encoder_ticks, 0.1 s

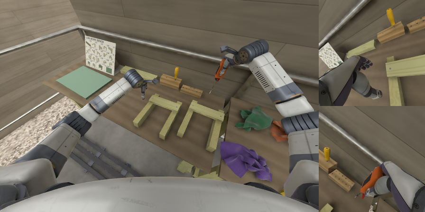R joints 59 49 -41 85 44 -71 42, 699 -374 306, 17 9 -98, 94 -30 14, 39, tips 10 14 128, 20 69 129, 3 67 124, -10 42 58, -22 41 53. L joints 52 24 -54 89 27 -78 46, 649 102 166, 0 0 -100, -100 4 0, 83, tips 15 2 124, 21 -96 125, 4 -96 125, -12 -96 122, -27 -95 107. Torso joints 741. Base. Head 0 52. Camera 126 -1 686, 62 0 -79, 0 -100 0
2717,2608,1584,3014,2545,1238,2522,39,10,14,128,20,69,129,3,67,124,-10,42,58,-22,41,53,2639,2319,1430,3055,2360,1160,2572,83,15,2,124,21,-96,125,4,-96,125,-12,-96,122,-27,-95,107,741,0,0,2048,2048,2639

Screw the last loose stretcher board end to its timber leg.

2645,2713,1626,3161,2590,1214,2569,24,12,36,127,20,62,128,4,53,118,-10,42,58,-22,41,53,2639,2320,1430,3057,2359,1159,2573,84,15,2,124,22,-96,125,4,-96,125,-12,-96,122,-28,-98,105,741,0,0,2048,2046,2639
